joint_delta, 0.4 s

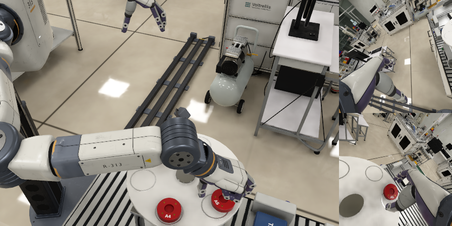R joints 57 71 -50 75 79 -58 -1, 602 -551 1141, 0 0 -100, 100 0 0, 75, tips 15 1 125, 24 92 125, 7 92 126, -10 40 66, -21 39 60. L joints 111 13 -89 113 -105 94 -80, 449 -52 1288, 0 0 -100, -100 0 0, 96, tips 15 12 123, 21 -106 124, 4 -106 125, -13 -107 122, -28 -104 102. Torso joints 867. Base. Camera 451 -916 1746, 6 72 -69, 100 -9 0

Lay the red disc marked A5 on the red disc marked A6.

R477489497478501532485501t500500500i500501500m500500500r500500499l500500500 B500500500
